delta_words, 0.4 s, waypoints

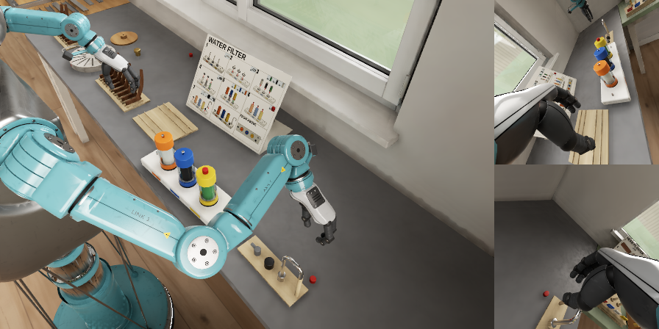R 162 742 481, -1 100 0, 62 1 -78, 31, tips 15 24 124, 24 70 126, 6 70 125. L -419 713 1026, 0 100 1, -98 0 18, 62, tips 15 -8 125, 24 -85 126, 6 -85 126. Base. Camera 948, 0 73 68, 100 0 0

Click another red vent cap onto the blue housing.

R right 22 down 69 near 29 cw 11 close 1t500500500i500501500m500501500 L right 0t500500500i500499500m500500500 B500500500
